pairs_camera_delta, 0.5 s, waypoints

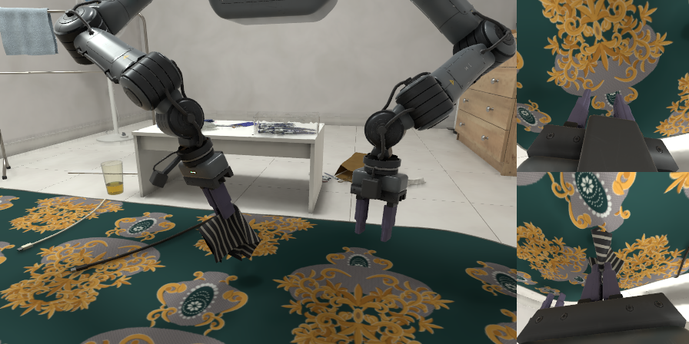R -70 78 723, 34 84 41, -72 -5 69, 9. L 234 119 723, -4 97 23, -76 -18 63, 44. Base. Camera 584, -1 -96 -29

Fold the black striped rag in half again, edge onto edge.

R: position x=-12 y=-15 z=-12 rotation rx=+12.8 ry=+23.1 rz=-3.7 grip=-2 | L: position x=-1 y=+0 z=+0 | base forward=+0 left=+1 turn_left=+0.0
